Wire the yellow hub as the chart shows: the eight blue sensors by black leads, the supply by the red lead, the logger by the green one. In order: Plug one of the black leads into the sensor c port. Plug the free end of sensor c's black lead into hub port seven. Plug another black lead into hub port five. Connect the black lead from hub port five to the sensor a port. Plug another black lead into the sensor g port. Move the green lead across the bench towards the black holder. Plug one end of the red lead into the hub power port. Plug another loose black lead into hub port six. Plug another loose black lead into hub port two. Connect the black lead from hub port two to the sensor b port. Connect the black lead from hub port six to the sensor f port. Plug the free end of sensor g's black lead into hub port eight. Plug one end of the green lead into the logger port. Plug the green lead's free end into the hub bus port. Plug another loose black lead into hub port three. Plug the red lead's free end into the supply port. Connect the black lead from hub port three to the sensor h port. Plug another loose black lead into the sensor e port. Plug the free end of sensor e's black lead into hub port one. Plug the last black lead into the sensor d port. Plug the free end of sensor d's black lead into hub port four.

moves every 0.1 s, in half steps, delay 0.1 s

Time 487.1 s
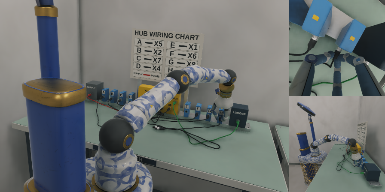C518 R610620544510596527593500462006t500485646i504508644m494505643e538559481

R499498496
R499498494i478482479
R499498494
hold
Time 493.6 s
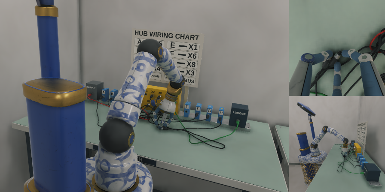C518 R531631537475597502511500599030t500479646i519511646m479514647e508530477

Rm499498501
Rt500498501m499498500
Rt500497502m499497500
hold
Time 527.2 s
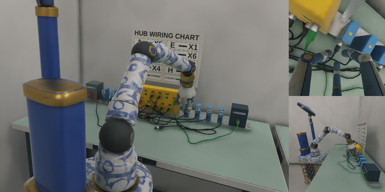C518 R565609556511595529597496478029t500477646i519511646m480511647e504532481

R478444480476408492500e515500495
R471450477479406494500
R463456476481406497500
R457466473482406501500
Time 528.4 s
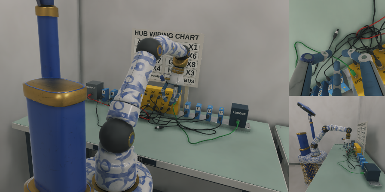C518 R540600542484599494484503599028t500478646i519511646m481511647e508530477

R489546496501448514500
R493540497501472508500
R496532499
R500518498500500500500
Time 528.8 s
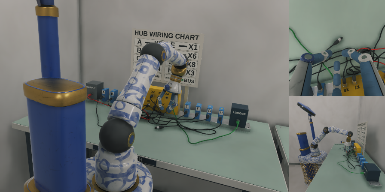C518 R537610540478597486446500584028t500478646i519511646m481511647e512534480

hold
hold
R500498500
R500500500
R498506498500506498500
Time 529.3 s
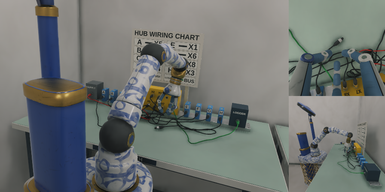C518 R537613540478597486446500584028t500478646i519511646m481511647e512534480

R495514495501514496500
R491524494503524491500e476484492
R488532492502530489500
R488534490504532489500
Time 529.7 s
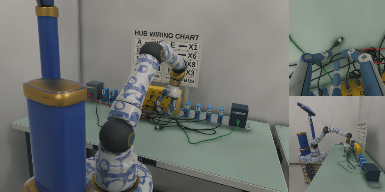C518 R536616539480597489455501589028t500478646i519511646m481511647e510532479

R490534490504532491500
R488536490504532491500
R488538492504530491500
R491536494503518495500
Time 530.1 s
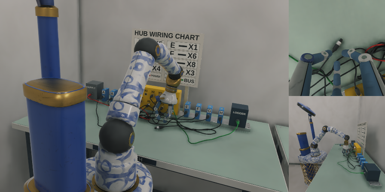C518 R534623538485599496477501597028t500478646i519511646m481511647e505529477

R495534495
R500526498
R500514498
R498506498
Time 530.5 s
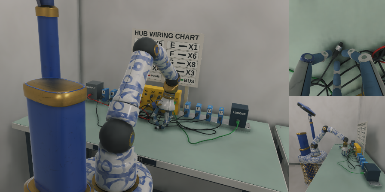C518 R533630537487599498485500599028t500478646i519511646m481511647e504529477

hold
R500500500
hold
Rt500502500i498499500m502498500
Rt500504500i496498500m504497500
R502502500m504497500
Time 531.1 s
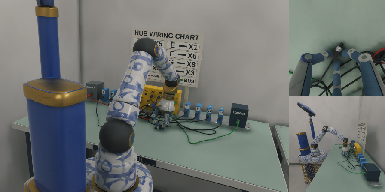C518 R533631537487599498485500599027t500479646i519511646m482511647e504529478

Rt500504500i496498500m505497500
R500500500t500504500i496498500m505497500
Rt500504500i501500500m505497500
Rt500501500i499499500m501499500
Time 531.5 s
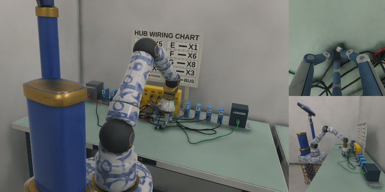C518 R533631537487599498485500599018t500483647i515509647m486508647e505529478

Rt500506497i492495496m508495495
Rt500512494i484490491m515491490
Rt500516491i480488487m520488486
Rt500516492
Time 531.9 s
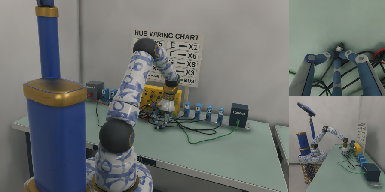C518 R533631537487599498485500599012t500484646i511508645m491507646e505529478

Ri487489491
R502502500
hold
hold
